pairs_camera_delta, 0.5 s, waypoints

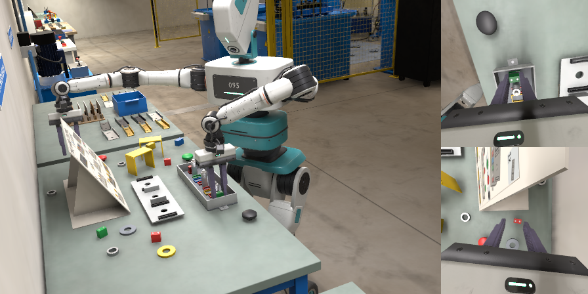R -611 18 1864, 14 98 13, -97 16 -17, 50. L -5 160 1544, 8 93 37, -92 21 -32, 27. Base. Camera 1606, -8 -93 -37

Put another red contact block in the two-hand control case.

R: position x=-10 y=+36 z=+7 rotation rx=-0.4 ry=+0.3 rz=+0.9 | L: position x=+0 y=+0 z=+0 rotation rx=+0.1 ry=+0.0 rz=+0.0 grip=-11 | base forward=+0 left=+0 turn_left=+0.0
